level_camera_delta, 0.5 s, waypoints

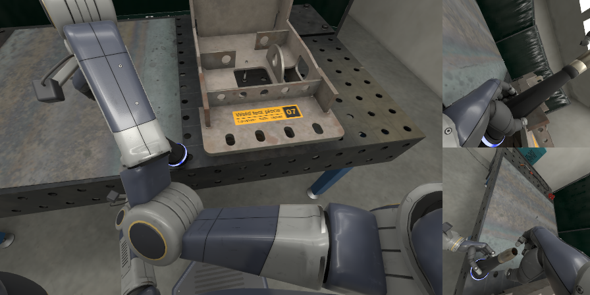R -233 328 333, 23 96 16, -93 17 32, 34, tips 15 13 124, 15 81 125, 7 43 74, -10 40 66, -22 39 59. L -183 525 359, 73 -30 62, 63 -5 -77, 43, tips 16 -17 124, 22 -74 126, 4 -77 125, -12 -79 121, -27 -79 109. Head -9 56. Camera 642, 0 83 55, 100 0 0

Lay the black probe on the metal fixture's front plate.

R505463494500501500499t500501500i500500500m500500500r500500500l500500500 L500499500500500500486t502456483i499525493m500514496r499505499l500504500
